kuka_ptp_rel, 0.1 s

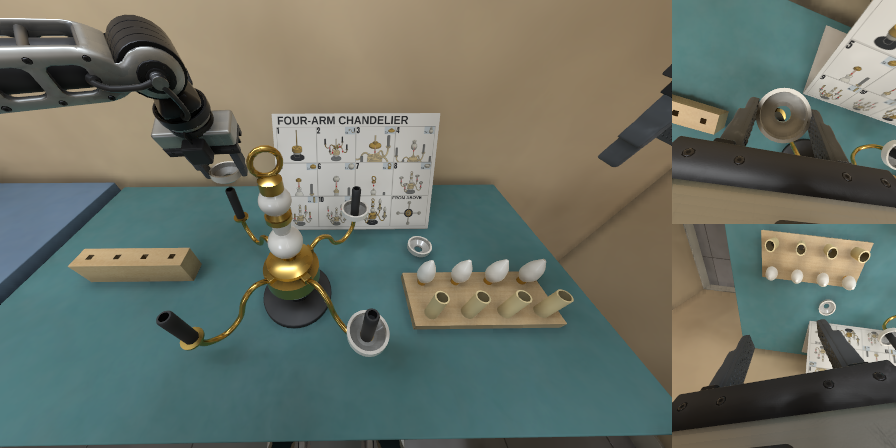R joints 151 71 -118 112 -73 106 19, 363 -352 358, 20 -8 -98, -32 94 -14, 76. L joints 113 49 -107 106 -96 77 -115, 508 218 231, 38 5 -92, 12 -99 0, 58. Torso joints 362. Base. Head 0 46. Camera 121 0 476, 70 0 -72, 0 -100 0

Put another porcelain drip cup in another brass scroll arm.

L: PTP_REL {A1 0.00, A2 0.10, A3 -0.01, A4 0.46, A5 -0.12, A6 0.04, A7 0.37}
L: GRIP(48.1)
